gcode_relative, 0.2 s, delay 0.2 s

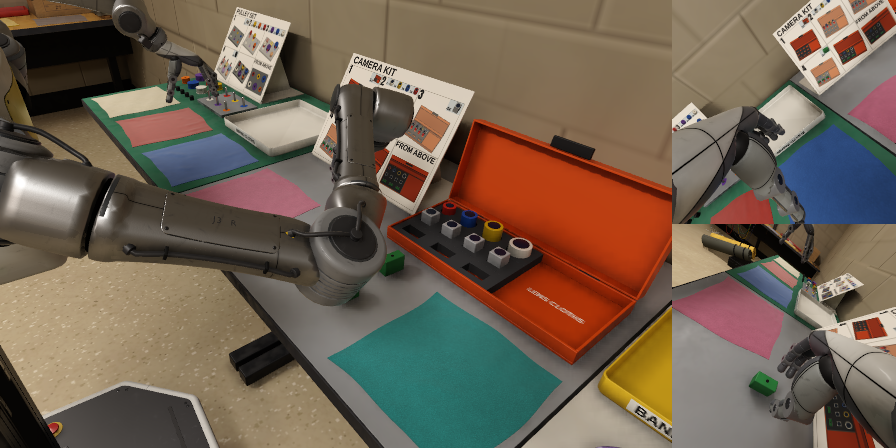R 662 -29 85, -1 0 -100, 5 100 0, 42, tips 14 21 134, 25 80 135, 6 80 135, -10 43 71. L 494 485 179, 0 0 -100, -100 0 0, 104, tips 9 10 133, 25 -112 135, 6 -113 135, -11 -113 131. Base. Camera 174 -764 585, 44 71 -56, 85 -53 0

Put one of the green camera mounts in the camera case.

T1 G91 G1 X-1.2 Y3.9 Z-6.2 A-0.1 B-0.2 C0.4 S41.7
